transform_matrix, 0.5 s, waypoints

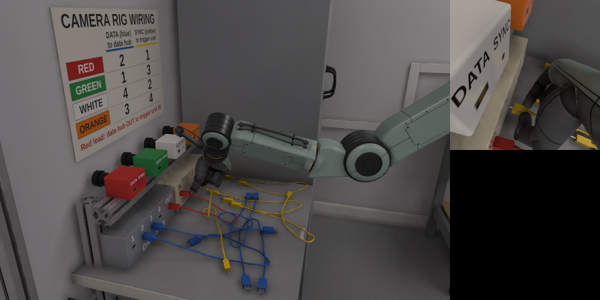R 783 245 34, 35 21 -91, 20 -97 -15, 0, tips 22 42 129, 24 67 131, 8 54 76, -14 52 67. Camera 197 963 512, 53 -77 -36, -83 -56 0
matrix: 0.914 0.203 0.350 0.783 0.134 -0.968 0.211 0.245 0.382 -0.146 -0.913 0.034; gripper: 0.000; thumb: 0.022 0.042 0.129; index: 0.024 0.067 0.131; middle: 0.008 0.054 0.076; ring: -0.014 0.052 0.067

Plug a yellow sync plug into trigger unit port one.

matrix: 0.916 0.202 0.347 0.787 0.131 -0.968 0.215 0.246 0.379 -0.152 -0.913 0.035; thumb: 0.023 0.052 0.124; index: 0.026 0.057 0.125; middle: 0.008 0.053 0.077
